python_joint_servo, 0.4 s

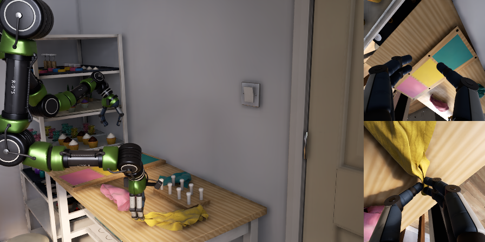R joints 32 -18 105 40 -79 98, 350 -310 815, 0 0 -100, -71 -70 0, 0, tips 0 -11 146, 12 6 147, -12 4 147. L joints 24 23 86 -143 92 -62, 603 381 983, 0 0 -100, 70 -71 0, 50, tips 0 34 145, 12 -33 146, -12 -33 146. Torso joints 721. Base. Camera -204 -1303 1383, 59 78 -21, 80 -60 -3
right.servo_j([0.565, -0.318, 1.833, 0.691, -1.381, 1.706])
right.gripper.move(0.000)
right.move_thumb(0.000, -0.011, 0.146)
right.move_index(0.012, 0.006, 0.147)
right.move_middle(-0.012, 0.004, 0.147)
left.servo_j([0.420, 0.396, 1.507, -2.495, 1.603, -1.087])
left.gripper.move(0.050)
left.move_thumb(0.000, 0.034, 0.145)
left.move_index(0.012, -0.033, 0.146)
left.move_middle(-0.012, -0.033, 0.146)
torso.move(0.721)
base.move(0.000, 0.000, 0.000)

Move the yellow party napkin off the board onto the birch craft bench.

right.servo_j([0.571, -0.322, 1.835, 0.693, -1.383, 1.700])
right.move_thumb(0.000, 0.023, 0.123)
right.move_index(0.012, -0.021, 0.131)
right.move_middle(-0.012, -0.024, 0.130)
left.servo_j([0.420, 0.395, 1.509, -2.495, 1.605, -1.087])
